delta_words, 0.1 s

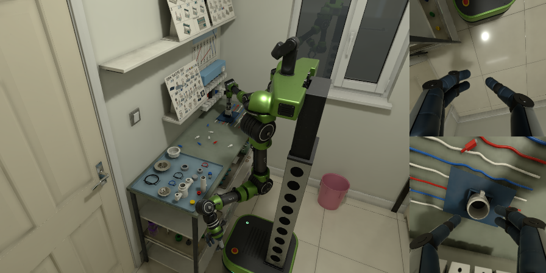R 208 1084 2100, 0 100 0, -6 0 -100, 59, tips 0 -39 145, 12 37 146, -12 38 146. L 50 1216 822, 0 100 0, 68 0 -73, 26, tips 0 22 146, 12 -21 146, -12 -21 146. Base. Camera 1980, 0 56 83, 100 0 0

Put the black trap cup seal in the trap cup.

R left 1 up 1 near 1 tipaway 0 open 1t500500500i500500500m500500500 L right 0 tipaway 0 close 1i500500500m500500500 B500500500
